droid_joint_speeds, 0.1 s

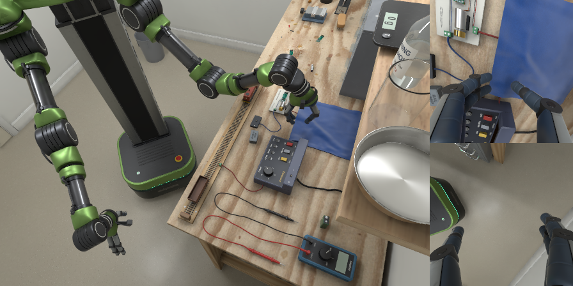R joints -6 62 16 15 -115 22, 686 -133 718, 0 0 -100, 97 -26 0, 126, tips 0 -75 146, 12 74 147, -12 74 147. L joints 36 46 83 -12 -87 -165, 607 632 925, 4 3 -100, 57 82 5, 32, tips 0 25 146, 12 -24 147, -12 -24 147. Torso joints 453. Camera 1125 213 1741, -55 10 -83, 33 94 -11

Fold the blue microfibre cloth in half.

[0.00, 0.00, 0.01, 0.00, 0.00, 0.00, 0.00, 0.000, 0.000, 0.000, 0.000, 0.000, 0.000, 0.000, 0.000, 0.000, 0.00, -0.05, 0.07, 0.05, -0.01, -0.06, 0.75, 0.000, 0.000, 0.000, 0.000, 0.000, 0.000, 0.000, 0.000, 0.000, 0.000]
